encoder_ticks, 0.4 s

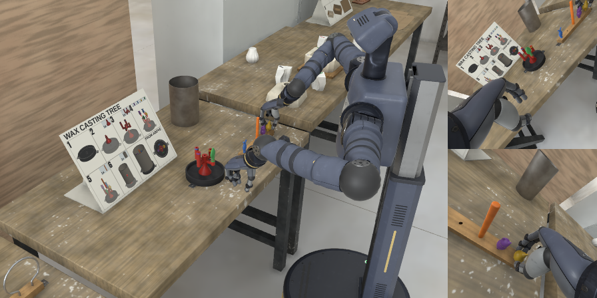R joints 89 73 -116 137 -149 74 -82, 416 -290 849, 0 0 -100, 95 -32 0, 19, tips 15 27 124, 24 61 126, 7 61 125, -10 40 61, -21 39 56. L joints 11 101 -16 132 90 -42 7, 405 301 963, 1 0 -100, -82 57 -1, 30, tips 15 -24 124, 24 -69 126, 6 -70 125, -10 -41 66, -21 -39 60. Torso joints 655. Base. Camera 160 1525 1887, 20 -82 -54, -97 -24 0
3062,2880,729,3612,351,2887,1111,19,15,27,124,24,61,126,7,61,125,-10,40,61,-21,39,56,2174,3196,1861,3552,3076,1572,2123,30,15,-24,124,24,-69,126,6,-70,125,-10,-41,66,-21,-39,60,655,0,0,2048

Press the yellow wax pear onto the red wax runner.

3090,2892,752,3625,396,2904,1084,4,18,45,119,23,51,123,6,55,122,-10,41,57,-21,40,53,2174,3196,1861,3552,3076,1571,2123,30,15,-24,124,24,-69,126,6,-70,125,-10,-41,66,-21,-39,60,655,0,0,2048
